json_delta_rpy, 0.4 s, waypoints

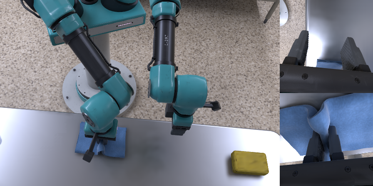R 748 -172 926, 0 0 -100, -46 -89 0, 12. L 806 61 993, 0 0 -100, 91 -42 0, 59. Camera 1102 -242 1795, -46 24 -85, 37 93 7

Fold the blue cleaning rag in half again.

{"right": {"position": {"x": 2.7, "y": -3.5, "z": 24.0}, "rotation": {"roll": -0.2, "pitch": 0.2, "yaw": 0.6}, "grip": 0.10}, "left": {"position": {"x": 0.0, "y": -0.1, "z": 0.1}}}
